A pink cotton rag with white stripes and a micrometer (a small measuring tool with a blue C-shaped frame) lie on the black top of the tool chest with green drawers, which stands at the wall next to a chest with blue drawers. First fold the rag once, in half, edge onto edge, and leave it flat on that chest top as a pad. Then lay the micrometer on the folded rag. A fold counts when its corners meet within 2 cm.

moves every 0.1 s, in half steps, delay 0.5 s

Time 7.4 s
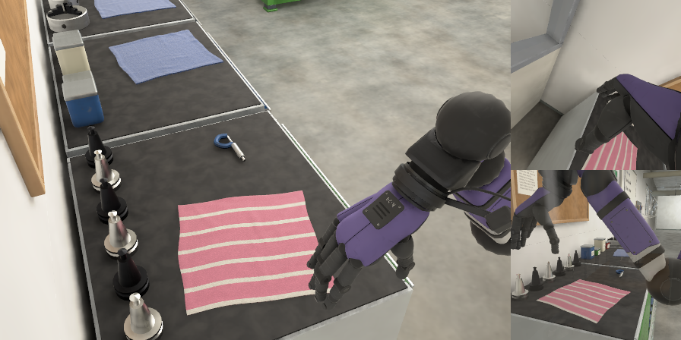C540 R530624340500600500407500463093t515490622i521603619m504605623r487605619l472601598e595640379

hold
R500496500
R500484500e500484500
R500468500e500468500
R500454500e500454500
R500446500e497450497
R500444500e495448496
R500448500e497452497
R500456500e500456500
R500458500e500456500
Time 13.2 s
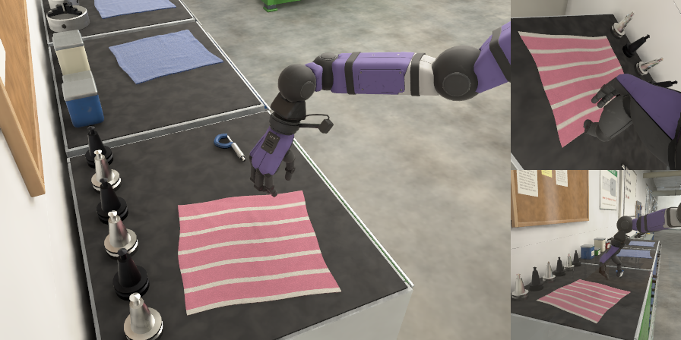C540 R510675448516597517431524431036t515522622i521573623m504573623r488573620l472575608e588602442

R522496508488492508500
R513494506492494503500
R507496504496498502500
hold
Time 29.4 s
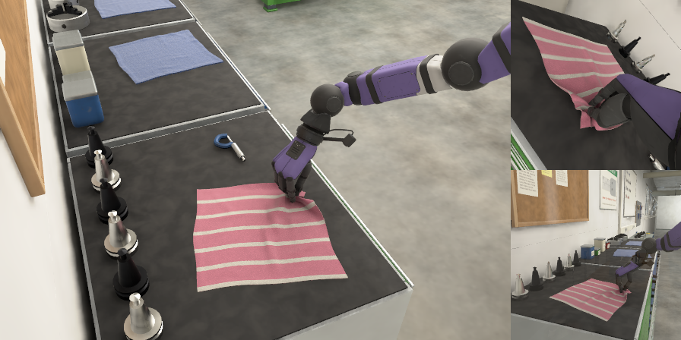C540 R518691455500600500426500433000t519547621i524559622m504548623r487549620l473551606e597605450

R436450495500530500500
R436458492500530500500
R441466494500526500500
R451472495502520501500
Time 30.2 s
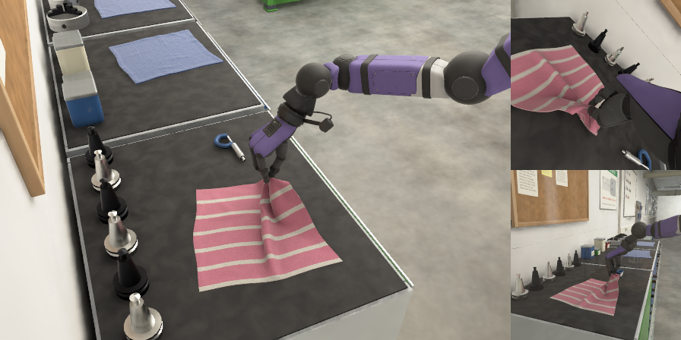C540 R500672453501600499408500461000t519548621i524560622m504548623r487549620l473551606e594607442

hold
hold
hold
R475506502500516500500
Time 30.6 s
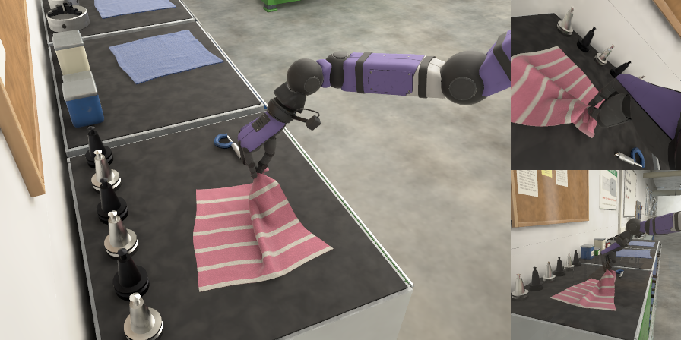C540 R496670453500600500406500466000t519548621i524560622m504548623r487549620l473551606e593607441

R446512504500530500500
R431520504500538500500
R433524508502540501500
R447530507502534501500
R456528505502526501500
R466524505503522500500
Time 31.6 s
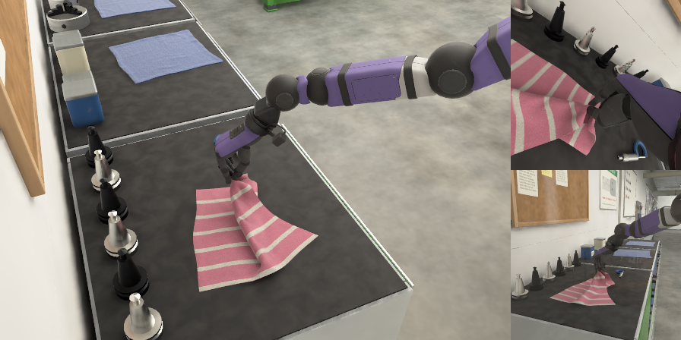C540 R480677455500600499400500498000t519548621i524560622m504548623r487549620l473551606e581597436

hold
hold
hold
hold
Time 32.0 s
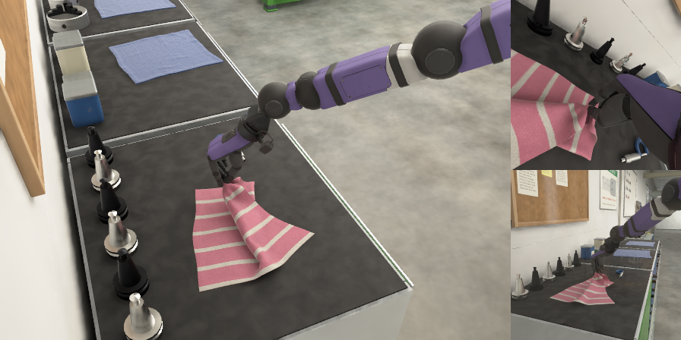C540 R478679455500600500400500504000t519548621i524560622m504548623r487549620l473551606e576591436

R499510502e496500502
R500524500e496516502
R500540500e489520504
R500544500e493530502
R497536500e503546500
R499520502e507538498
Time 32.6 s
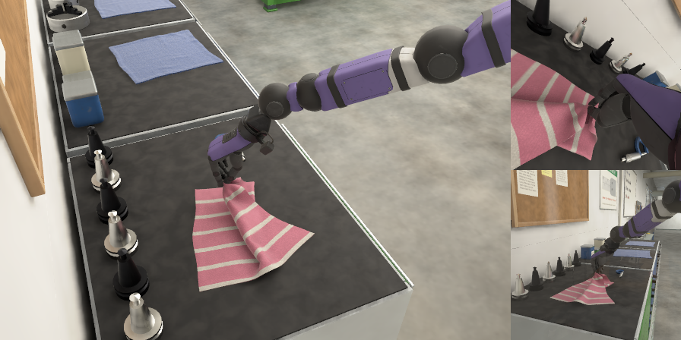C540 R478679455500600500400500504000t519548621i524560622m504548623r487549620l473551606e576592435

hold
hold
R501500498
hold
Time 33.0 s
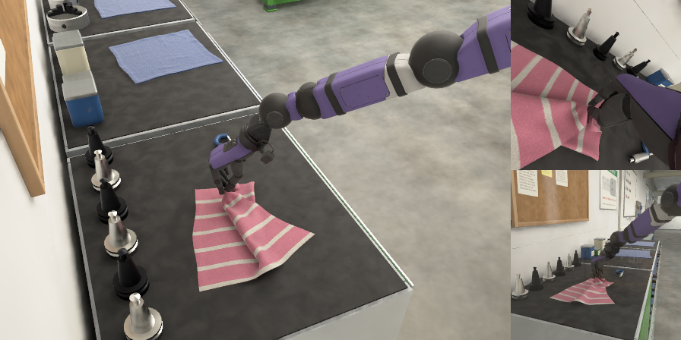C540 R477686455500600500400500504000t519548621i524560622m504548623r487549620l473551606e576598436

hold
hold
Rt503534474i496477491m501489493r500501500l499501500
Rt499516489i497489496m500502498r499510501l498508501
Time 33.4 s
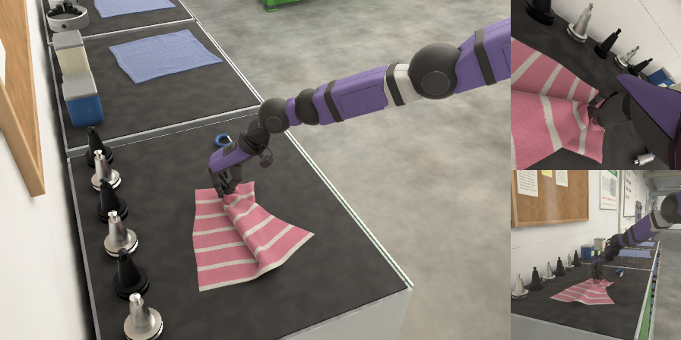C540 R477688455500600500400500504000t519548621i524560622m504548623r487549620l473551606e576601435

Rt496488499i498505500m500517500r499519501l498519502
Rt496472502i500514501m500522501r499523499l500521501
Rt496469503i499516501m500525501r501515499l501515500
Rt498480502i499511500m500514500r501509499l501509499
Rt500493500i499503499l501505499
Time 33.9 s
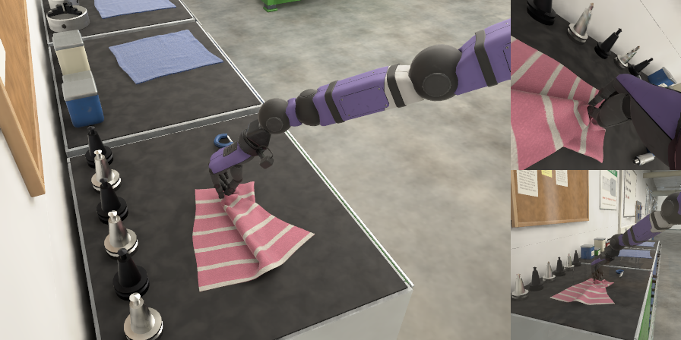C540 R478688455500600500400500504000t519548620i523560622m504548623r487550620l472552607e576601435

Rm500501500
Rt500501500i500499500m500499500
Rt500501500
hold
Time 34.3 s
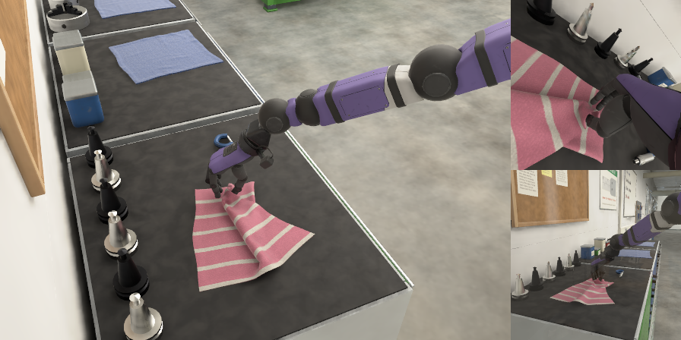C540 R478688455500600500400500504036t515522622i522574623m504573623r487573620l471574608e576601435

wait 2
R500478500t500499500i500501500m500501500r500501500l500501500
R500458500
R505450497
R522458484500498500500
R543470468500496500500
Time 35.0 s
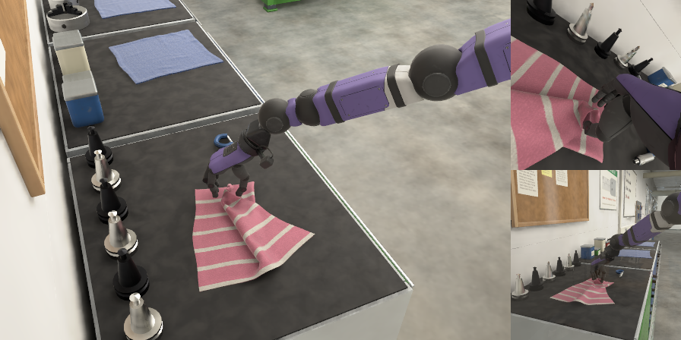C540 R478688455500600500400500504040t515520622i521575623m504575623r487576620l472577607e576601435

R563484454498494499500
R574490445498492499500
R586498437500490500500
R596504432500490500500
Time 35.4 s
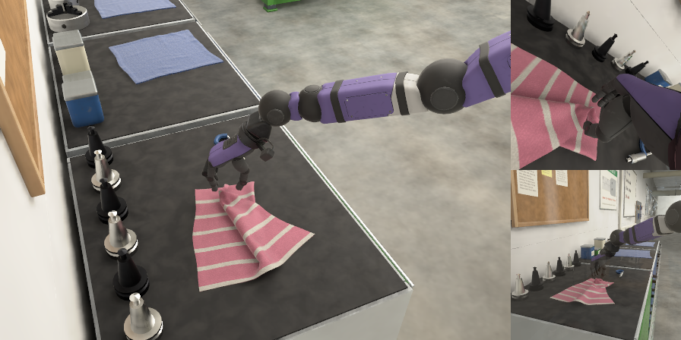C540 R478680455500600500400500504041t515519622i521576623m504576623r487577620l472578607e584611433

R594504431498490499500
R589502434498492499500
R583502437498492499500
R571502448498492499500
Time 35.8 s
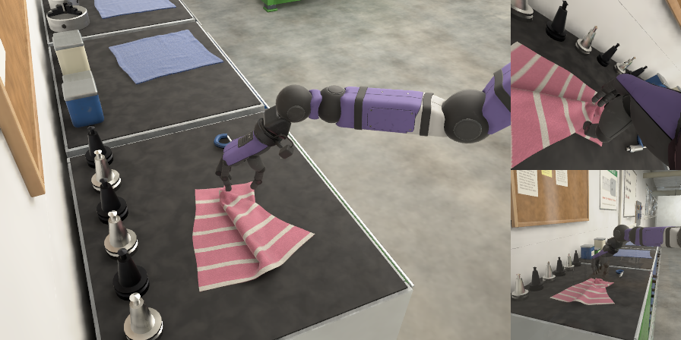C540 R491676445500600500400500500041t515519622i521576623m504576623r487577620l472578607e600626427

R550502464
R525502480500496497500
hold
hold
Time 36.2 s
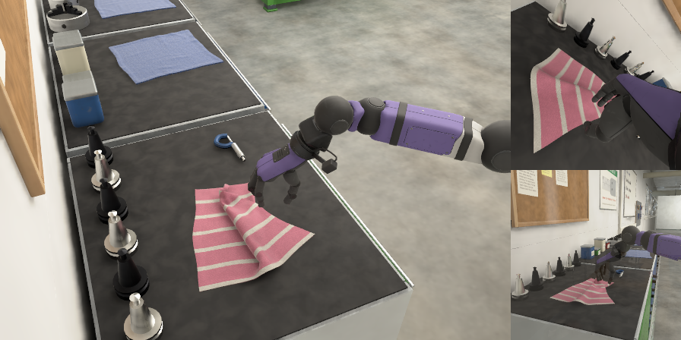C540 R509676432499600500400499494041t515519622i521576623m504576623r487577620l472578607e617636420

hold
R500528497499498502500
R500554494499496502500
R505570494
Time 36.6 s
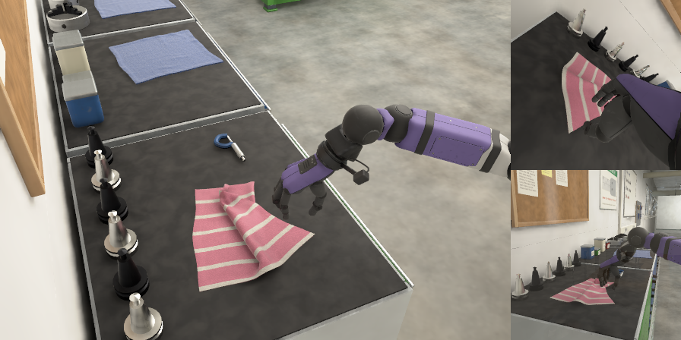C540 R519677425500600500400500490041t515519622i521576623m504576623r487577620l472578607e623638418

R501558498
R503538500
hold
hold
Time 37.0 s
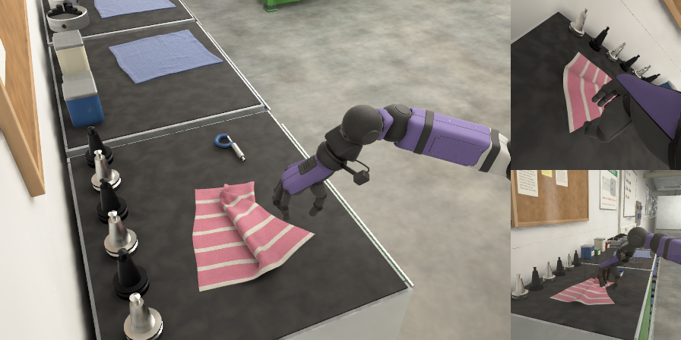C540 R518680425500600500401500489041t515519622i521576623m504576623r487577620l472578607e623638417

hold
hold
R498500499
R498504499
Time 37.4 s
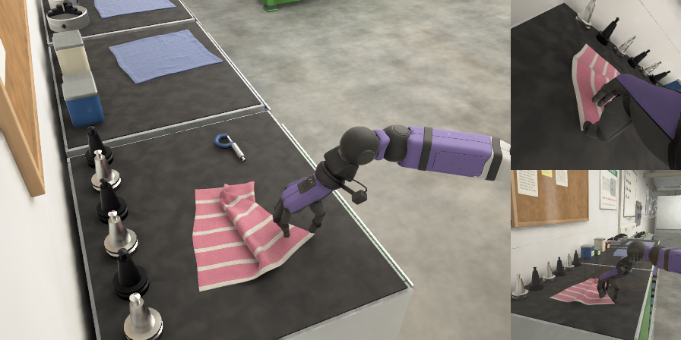C540 R519690425500600500401500489041t515519622i521576623m504576623r487577620l472578607e625639416

R498508499
R500510500
R500510500
R500510500
R500500500
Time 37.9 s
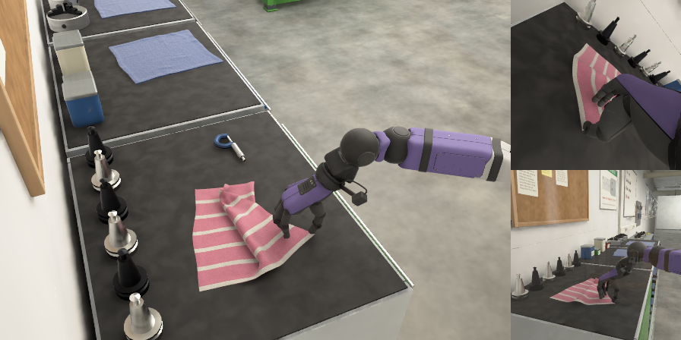C540 R518690425500600500401500488041t515519622i521576623m504576623r487577620l472578607e625639416

hold
Rm500501500
hold
hold
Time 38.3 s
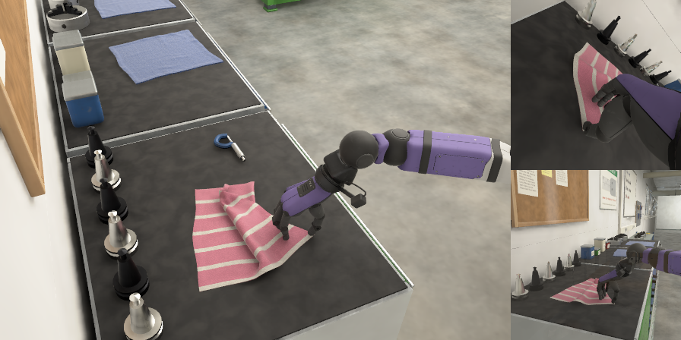C540 R518691425500600500401500489042t515518622i521576623m504575623r487577620l472578607e625638416

hold
Rt500505500i500496500m500495500r500495500l500495501
R500504500
R500506500r500495500l500494500
Rt500504500i500497500m500496500r500495500l500496500
R503506500i500497500m500496500r500495500l500496500
Rt500503500i500497500m500496500r500494500l500493500
